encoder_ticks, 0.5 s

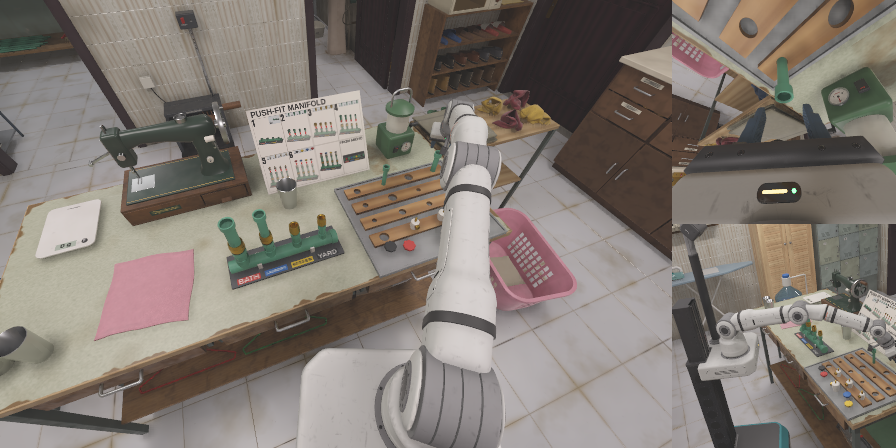R joints 15 74 35 1 41 -1, 897 -228 141, 48 -12 -87, 25 97 0, 53. Torso joints 580. Camera -1 151 805, 62 1 -78, 1 -100 0
2222,2893,2448,2056,2513,2037,53,580

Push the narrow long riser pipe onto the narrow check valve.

2220,2926,2414,2054,2512,2040,53,580
